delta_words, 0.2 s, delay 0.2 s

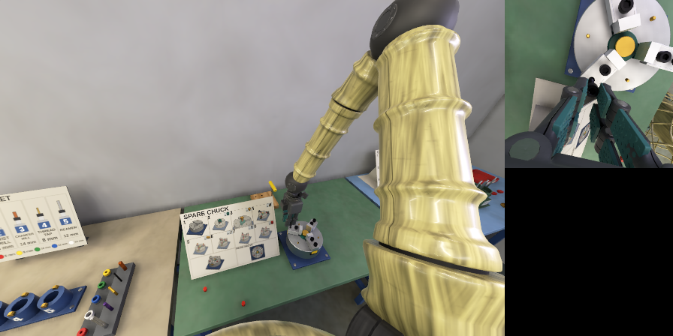R 173 651 516, 0 100 0, 25 -1 -97, 15. Base. Camera 834, 0 57 82, 100 0 0

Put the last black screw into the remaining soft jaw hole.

R left 1 down 8 tipnear 1 tipright 1 close 15 B500500500
